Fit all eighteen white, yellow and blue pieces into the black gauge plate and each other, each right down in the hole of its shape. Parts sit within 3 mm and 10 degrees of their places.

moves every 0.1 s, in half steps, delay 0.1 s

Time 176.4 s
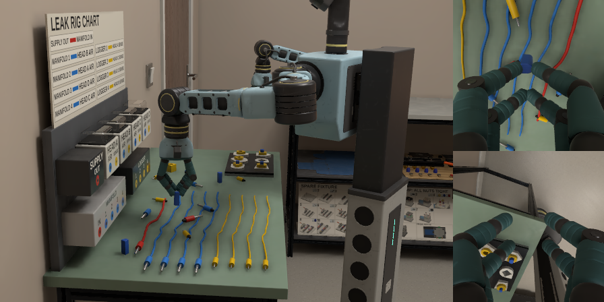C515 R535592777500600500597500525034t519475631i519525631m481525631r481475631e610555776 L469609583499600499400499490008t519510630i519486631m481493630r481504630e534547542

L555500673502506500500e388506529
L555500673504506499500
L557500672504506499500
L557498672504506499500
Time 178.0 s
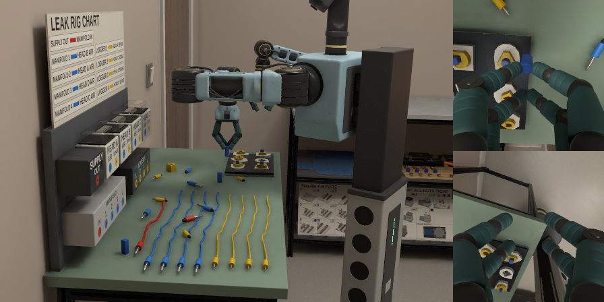C515 R536592778500600500597500525034t519475631i519525631m481525631r481475631e610555776 L502609698500600498400500504008t519510630i519486631m481493630r481504630e474551628

L554504665504506499500
L551510653504506501500
L542518624
L531522590
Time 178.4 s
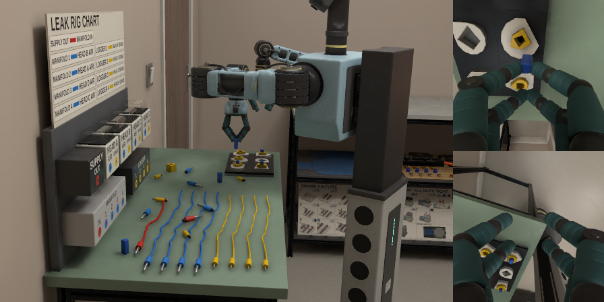C515 R536592778500600500597500525034t519475631i519525631m481525631r481475631e610555776 L510610726501600498400501508008t519510630i519486631m481493630r481504630e487552654

L518516552
hold
L503502506
hold
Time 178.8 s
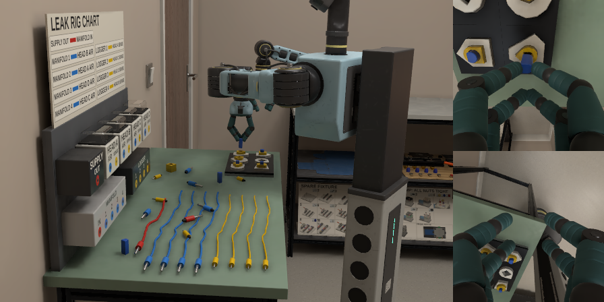C515 R536592778500600500597500525034t519475631i519525631m481525631r481475631e610555776 L514613738500600499400500509008t519510630i519486631m481493630r481504630e497553664

hold
hold
hold
hold
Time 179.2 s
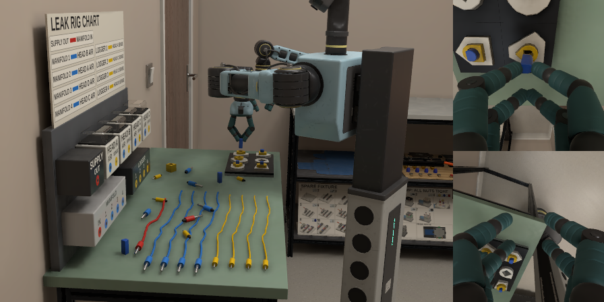C515 R536592778500600500597500525034t519475631i519525631m481525631r481475631e610555776 L514613739500600500400500509008t519510630i519486631m481493630r481504630e497553664

L499500494
hold
hold
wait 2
L497502496500500498500
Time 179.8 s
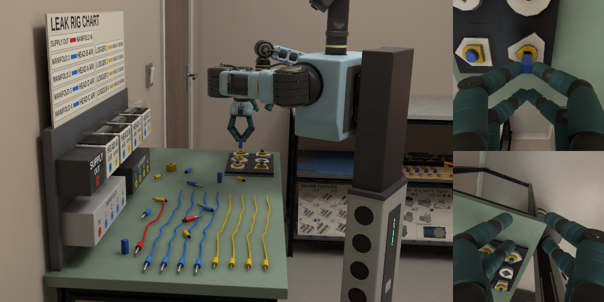C515 R536592778500600500597500525034t519475631i519525631m481525631r481475631e610555776 L514613738500600500400500509008t519510630i519486631m481493630r481504630e497553664

L497506496499500496500
L497510496
L499512496
L499512496
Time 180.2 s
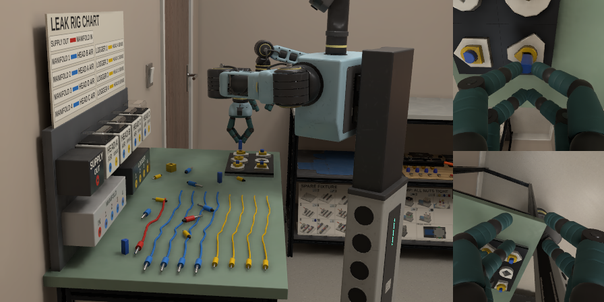C515 R536592778500600500597500525034t519475631i519525631m481525631r481475631e610555776 L514614738501600500400501509008t519510630i519486631m481493630r481504630e497554664

L499512496
L500512498
L502514498
L502514498
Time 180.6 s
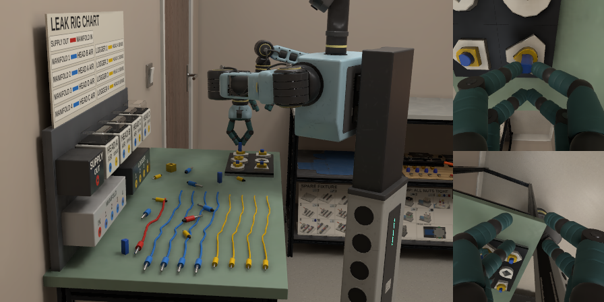C515 R536592778500600500597500525034t519475631i519525631m481525631r481475631e610555776 L513617738501600499400501509008t519510630i519486631m481493630r481504630e497555664

L501514496
L499512496
L499512496
L499512496
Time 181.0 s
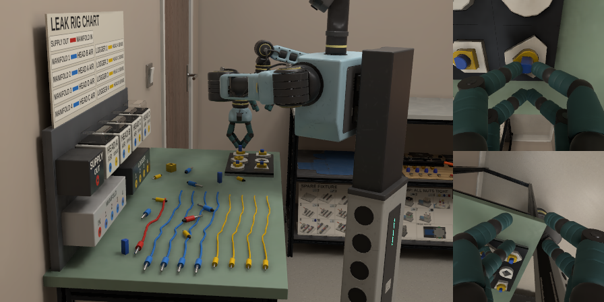C515 R536592778500600500597500525034t519475631i519525631m481525631r481475631e610555776 L514619738501600500400501509008t519510630i519486631m481493630r481504630e497556664

L502512498
hold
hold
hold
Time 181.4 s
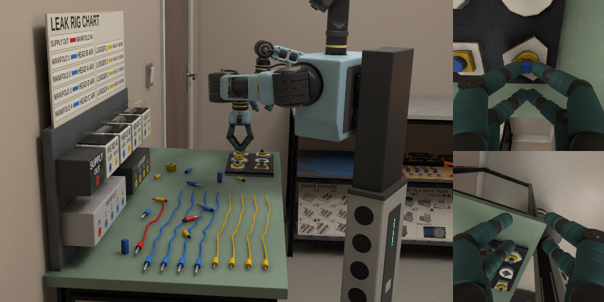C515 R536592778500600500597500525034t519475631i519525631m481525631r481475631e610555776 L514621738501600499400501509008t519510630i519486631m481493630r481504630e498557664

hold
L499500496t500494497i500511495m500510495r500490495
L499502496t500499500i500499500m500499500r500499500
L501500496t500502500i500498500m500498500r500502500
L499494494t500504500i500496500m500496500r500504500
L485478485t500511500i500490500m500489500r500515500
L462464473502504500500t500518500i500483500m500482500r500522500
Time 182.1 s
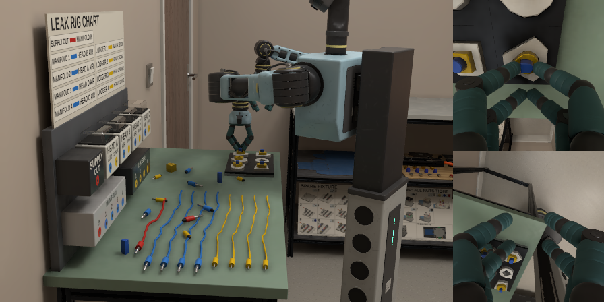C515 R536592778500600500597500525034t519475631i519525631m481525631r481475631e610555776 L514621738501600499400501509013t519513631i519484631m481490631r481506631e497557664

L424462445500516500500t500513500i500489500m500484500
L387472422500528500500i500496500
L364484404500536500500m500495500r500505500
L352492396500540500500i500501500
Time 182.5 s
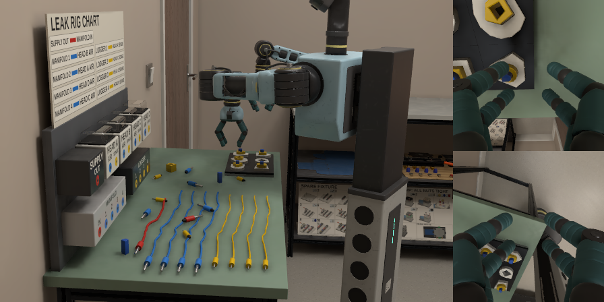C515 R536592778500600500597500525034t519475631i519525631m481525631r481475631e610555776 L503616731501600500401501516042t519528631i519471631m481474631r481526631e489555656

L350496394500542502500
L352500394500542502500
L357510399500542502500
L366520405498538502500
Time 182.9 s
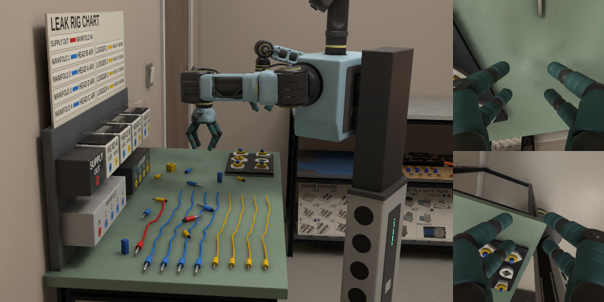C515 R536592778500600500597500525034t519475631i519525631m481525631r481475631e610555776 L478615714501600501408500538041t519529631i519471631m481472631r481528631e477554637

L394530422498528502500
L424532445
L459526467
hold
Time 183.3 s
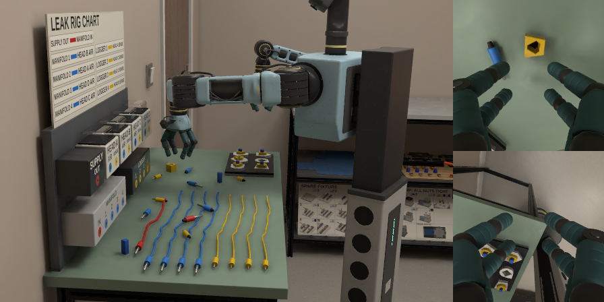C515 R536592778500600500597500525034t519475631i519525631m481525631r481475631e610555776 L459619701500600501416500554041t519529631i519471631m481472631r481528631e474555626

L497504493500502500500
hold
hold
hold
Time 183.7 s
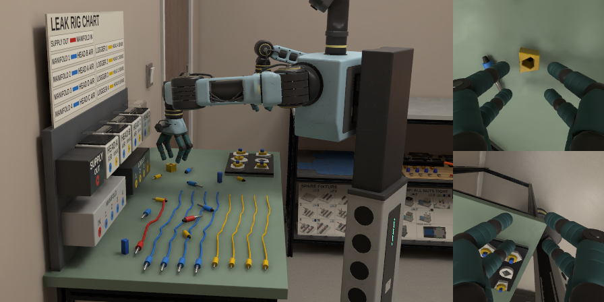C515 R536592778500600500597500525034t519475631i519525631m481525631r481475631e610555776 L457621699500600500417500555041t519529631i519471631m481472631r481528631e474556624

L500510500
L500520502
L500524502
L502522500
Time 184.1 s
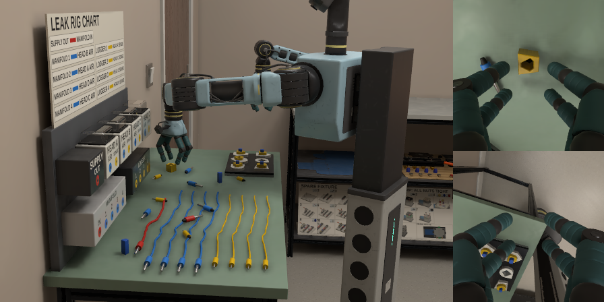C515 R536592778500600500597500525034t519475631i519525631m481525631r481475631e610555776 L457623699500600500417500555041t519529631i519471631m481472631r481528631e474557625

hold
hold
hold
hold
L502502498498500502500t500495500i500506500m500506500r500494500
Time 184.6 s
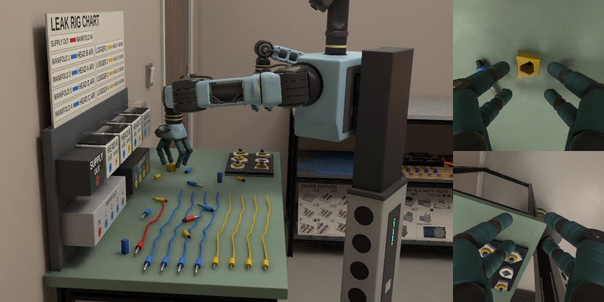C515 R536592778500600500597500525034t519475631i519525631m481525631r481475631e610555776 L457626699500600500417500555041t519529631i519471631m481472631r481528631e474558625

Lt500489500i500512500m500512500r500488500
L502502498t500489500i500512500r500488500
Lt500499500i500502500m500502500r500498500
Lt500495498i500509497m500508497r500492497
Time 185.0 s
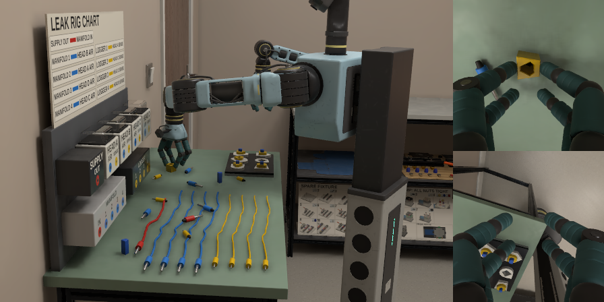C515 R536592778500600500597500525034t519475631i519525631m481525631r481475631e610555776 L457626699499600500417500555023t519519631i519481631m481482631r481518631e474558626

Lt500490496i500516493m500515494r500485493
Lt500486495i500521491m500519492r500480491
L502494500i500519492r500486494
L512470500t500487496i500520492m500508497
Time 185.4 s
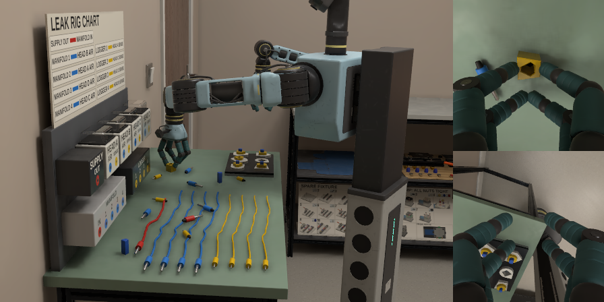C515 R536592778500600500597500525034t519475631i519525631m481525631r481475631e610555776 L457626699499600500417500555020t519518630i519483630m481493626r481506626e474558626

L529442503500502500500
L571426511500506500500
L614426519500512500500
L650446527500518498500
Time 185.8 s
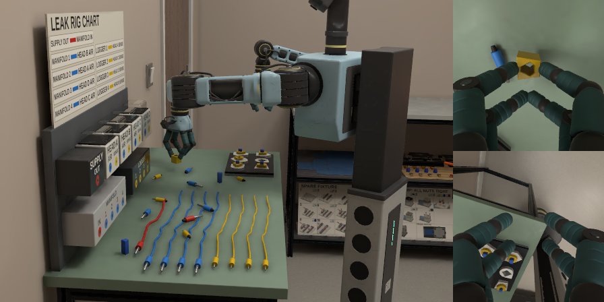C515 R536592778500600500597500525034t519475631i519525631m481525631r481475631e610555776 L464617701499600500418499557019t519518630i519482630m481494627r481506626e474555625

L669466531500520498500
L679484531500520498500e517492558
L681494531500520498500
L683500530500520498500
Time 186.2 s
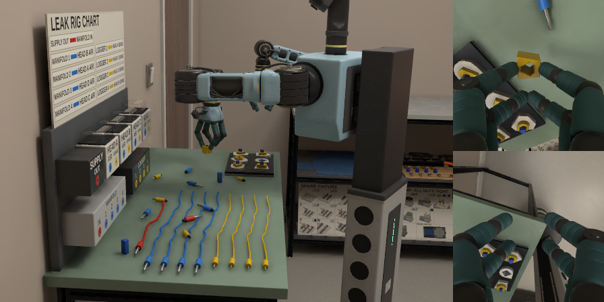C515 R536592778500600500597500525034t519475631i519525631m481525631r481475631e610555776 L491612707499600500424499565019t519518630i519482630m481494627r481506626e475552630

L681504531500520498500
L675510530500520498500
L662520526500518498500
L630530520
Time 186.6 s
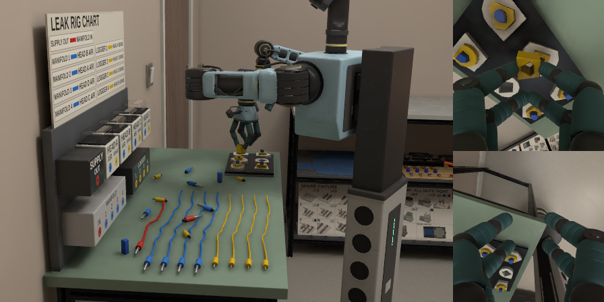C515 R536592778500600500597500525034t519475631i519525631m481525631r481475631e610554776 L520613713499600499432500574019t519518630i519482630m481494627r481506626e481552645

L592534513502508498500
L552526504
L524514499
hold
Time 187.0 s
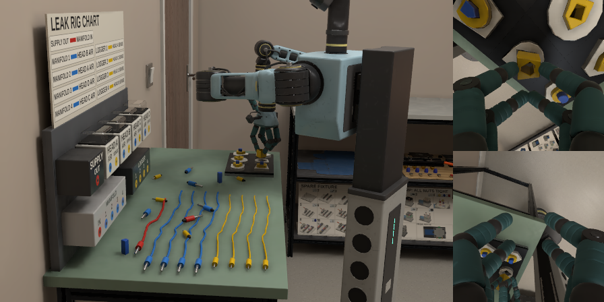C515 R536592778500600500597500525034t519475631i519525631m481525631r481475631e610554776 L535618715499600500436500577019t519518630i519482630m481494627r481506626e488555655

hold
hold
hold
L500504498
L501508496500500502500
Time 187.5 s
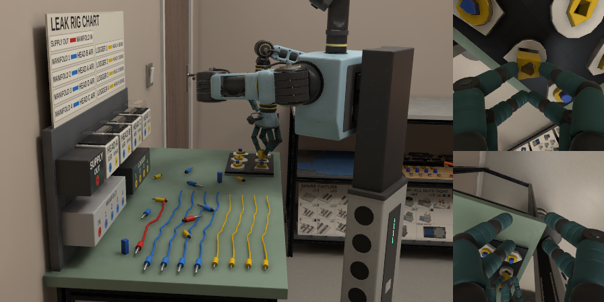C515 R536592778500600500597500525034t519475631i519525631m481525631r481475631e610554776 L536618715500600500436500577019t519518630i519482630m481494627r481506626e489556655

L501510496
L501510496
L502512498
L500512498
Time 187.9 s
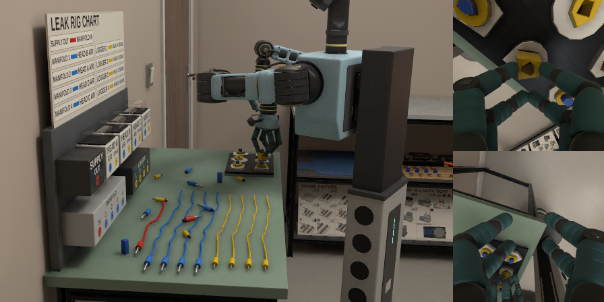C515 R536592778500600500597500525034t519475631i519525631m481525631r481475631e610554776 L536620715499600500436499577019t519518630i519482630m481494627r481506626e489556655

L500512498
L500512498
L501512496
L501510496
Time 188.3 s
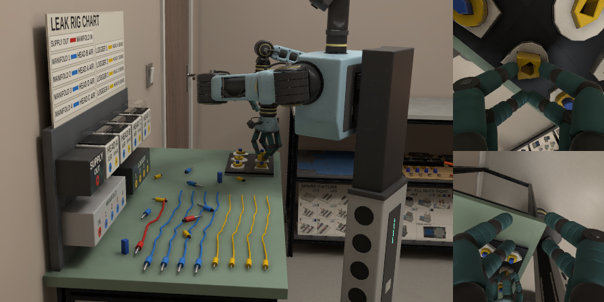C515 R536592778500600500597500525034t519475631i519525631m481525631r481475631e610554776 L536622715499600500436499577019t519518630i519482630m481494627r481506626e489557655

L501508496
L500504498
hold
hold
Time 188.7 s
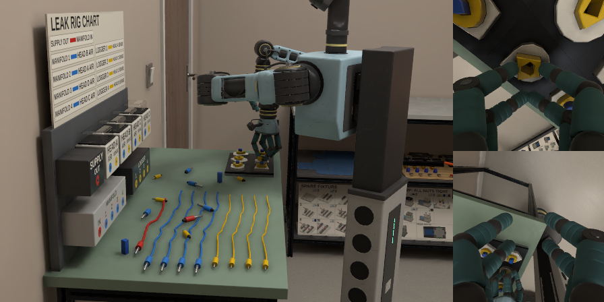C515 R536592778500600500597500525034t519475631i519525631m481525631r481475631e610554776 L535624715499600500436499577019t519518630i519482630m481494627r481506626e489558655

hold
Lt500493498i500510497m500504499r500496499
L502500498t500500499i500499500m500501500r500501500
Lt500502500i500498500m500498500r500502500
R499498492500498500500 L499494496t500504500i500496500m500496500r500504500
R490500467500488500500 L488476488t500506500i500494500m500489501r500510501
R477502433500472500500 L471454477500496500500t500506501m500487503r500512503
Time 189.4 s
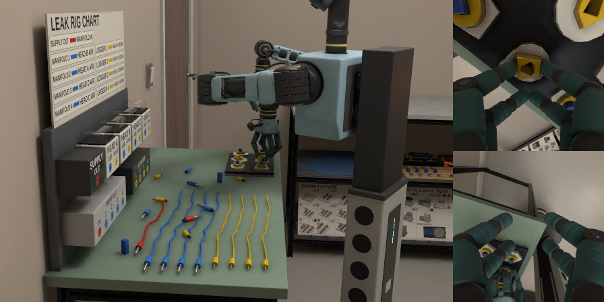C515 R536592778500600500597500525034t519475631i519525631m481525631r481475631e610554776 L536624715499600500436499577025t519521630i519480630m481492627r481508627e489558655

R463508391500446500500 L436450451500486498500t500502501i500498501m500488503r500512504
R451516361500422500500 L402456425502474498500r500509503
R445524341500406500500 L381472400502464498500m500495501
R442532334498398500500 L376484385502458498500m500497501
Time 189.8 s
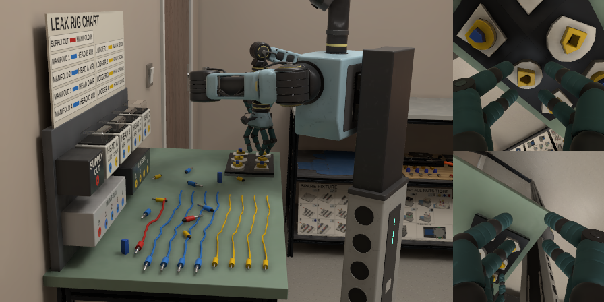C515 R530594763500600500587500549034t519475631i519525631m481525631r481475631e603556775 L527616709499600500431499572033t519525631i519476631m481479630r481521630e482555647

R444540334498396500500 L380492374502456498500
R444544334498394500500 L390496368500456498500
R444548334498394500500 L396498361500456498500r500501500
R444548334498394500500 L403498354500456498500e505490314
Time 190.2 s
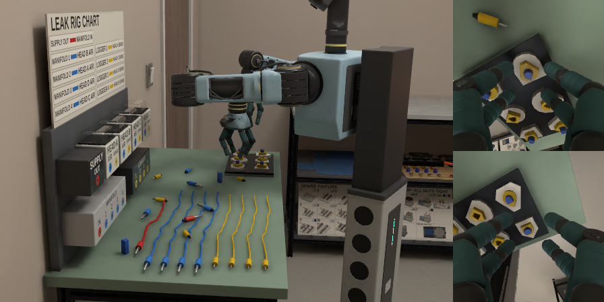C515 R521600736500600500545499589034t519475631i519525631m481525631r481475631e586560771 L507614689501600503416499554033t519525631i519476631m481476631r481523631e473553620

R444548336498394500500 L412500348500456500500e527488310
R444546334498394502500 L420500344502456500500e551486317
R444544334498394502500 L425500343502456500500
R444540335498396502500 L431500342502456500500
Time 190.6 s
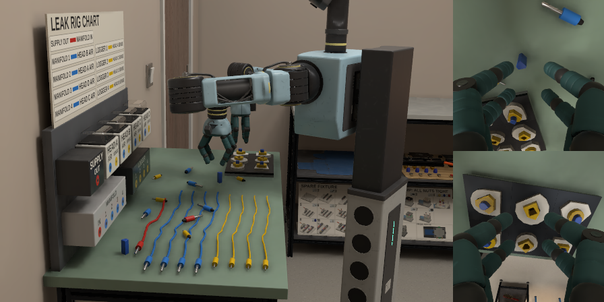C515 R511608708501600500485500599034t519475631i519525631m481525631r481475631e567564759 L491614665501600505405500531033t519525631i519476631m481476631r481524631e476551588

R445536341496398503500 L437498339500456500500
R450534353496406503500 L442500336500456500500
R461532379496430503500 L446500335500456500500
R471528412499456504500 L448498335502454500500
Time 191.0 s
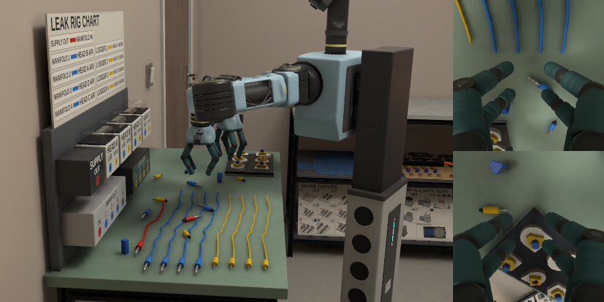C515 R502615682502600500433501574034t519475631i519525631m481525631r481475631e550564740 L480614638500600507400500506033t519525631i519476631m481476631r481524631e494550560

R484518450 L450498334500454500500e636490423
L452498334500456502500e628494445
R499504494498498502500 L452498334500456502500e615498462
L454500334502456502500e601498473
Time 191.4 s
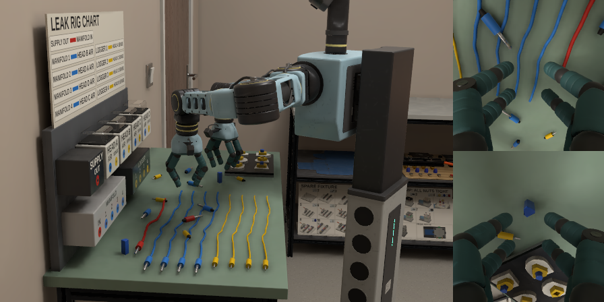C515 R498618670501600501420500560034t519475631i519525631m481525631r481475631e546565730 L471614611499600509402500481033t519525631i519476631m481476631r481524631e518548546

R500500500 L454500332502456502500e577498485
L451500330500456502500e557502489
L451498330500454502500
L452498332500454502500
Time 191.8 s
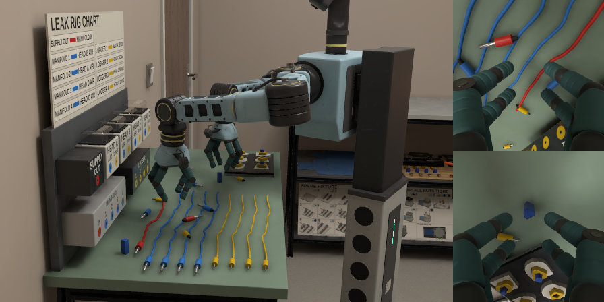C515 R498619670500600500420500559034t519475631i519525631m481525631r481475631e546565730 L463614584496599510410501457033t519525631i519476632m481476631r481524631e532548543

L450500332501454504500e502504498
L448502335501456504500e488508502
L448508343499458504500e468510504
L450514355499462504500e454510507
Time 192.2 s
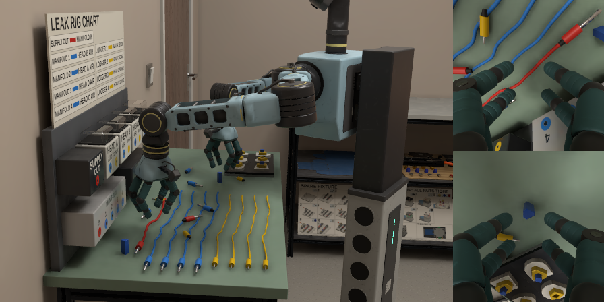C515 R498619670500600500420500559034t519475631i519525631m481525631r481475631e546565730 L454614556493599511424501435033t519525631i519476632m481476631r481524631e534548542

L460522383498472502500e455508509
L472526416498482502500e463510509
L487520452
L496510476
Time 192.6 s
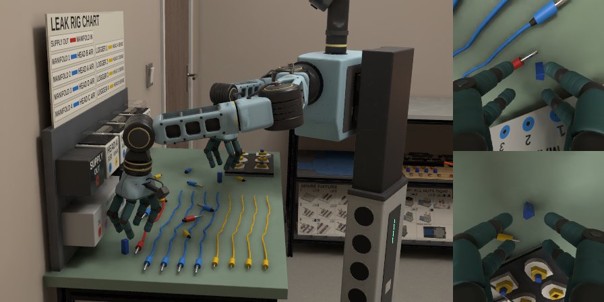C515 R498619670500600500420500559034t519475631i519525631m481525631r481475631e546565730 L447618535490599510436502423032t519525631i519476632m481476631r481524631e527550543

hold
hold
L502498500
hold
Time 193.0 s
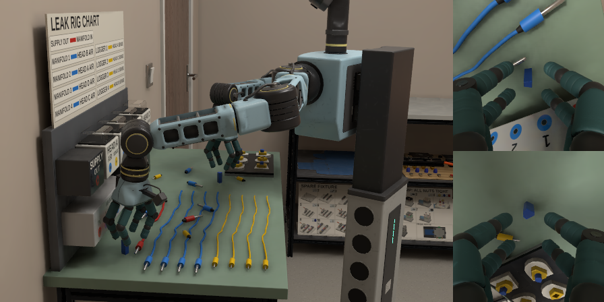C515 R498619670500600500420500560034t519475631i519525631m481525631r481475631e546565730 L446619532489599509437501422032t519525631i519476632m481476631r481524631e526551544

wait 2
R505500503 L505498503
hold
R505500503
hold
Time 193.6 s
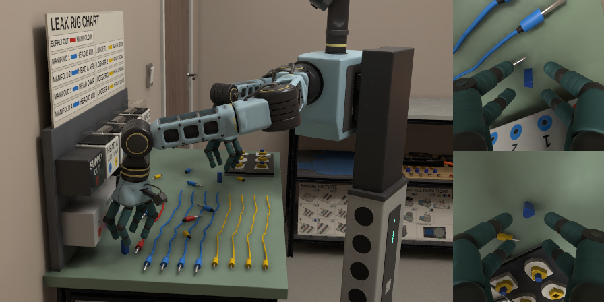C515 R498619670500600500420500559034t519475631i519525631m481525631r481475631e546565730 L446619533489599509437500422032t519525631i519476632m481476631r481524631e526551544

hold
R502510502t500505500i500494500m500495500r500505500
R502520502500498500500
R503526504t500505500i500494500m500495500r500505500
R504526501t500505500i500494500m500495500r500505500
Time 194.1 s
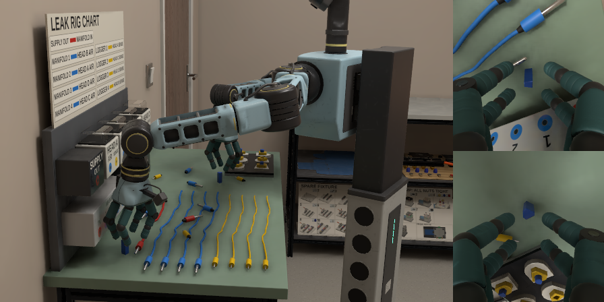C515 R498620670500600500419500559027t519478631i519522631m481522631r481478631e546565730 L446619533489599509437500422032t519525631i519476632m481476631r481524631e526551544

Rt500505500i500494500m500495500r500505500
Rt500505500i500494500m500495500r500505500
R502502502t500505500i500494500m500495500r500505500
Rt500505500i500494500m500495500r500505500
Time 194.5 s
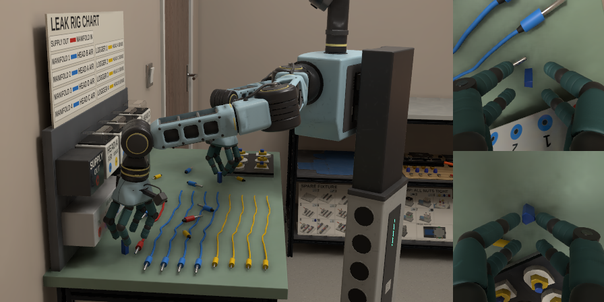C515 R498624670500600500419500559015t519484631i519515631m481516631r481484631e547567730 L446619533489599509437500422032t519525631i519476632m481476631r481524631e526551544

R502500502t500500499i500499499m500495500r500505500
Rt500499500m500495500r500505500
Rm500495500r500505500
Rm500495500r500505500
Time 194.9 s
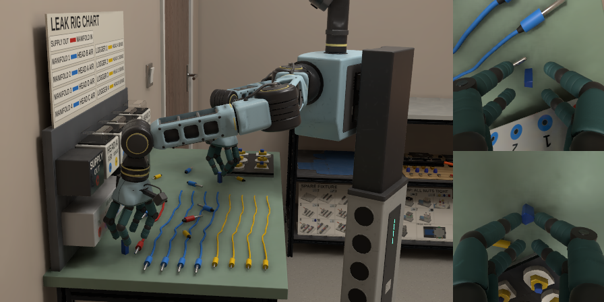C515 R498624671500600500419500559013t519485631i519514632m481511631r481489631e547567730 L446619533489599509437500422032t519525631i519476632m481476631r481524631e526551544

Rm500495500r500505500
R504494501t500506498i500492498m500494497r500506497
R507472507500504500500t500511496i500485494m500487493r500513493
R513448514500514500500t500515493i500479490m500481488r500519488
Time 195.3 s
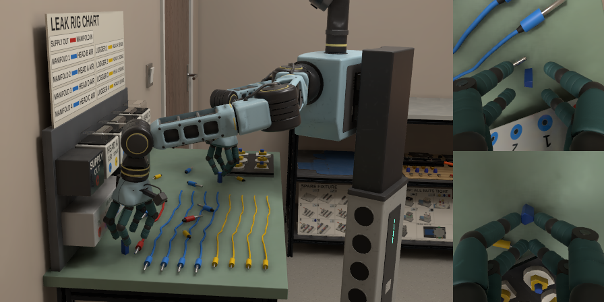C515 R498624671500600500419500559012t519485631i519513631m481507631r481493631e547567730 L446619533489599509437500422032t519525631i519476632m481476631r481524631e526551544

R521440525500548500500
R531446535500582500500i500479490
R536458540500608500500t500513495m500482490r500518490
R536468542500620498500e524512540
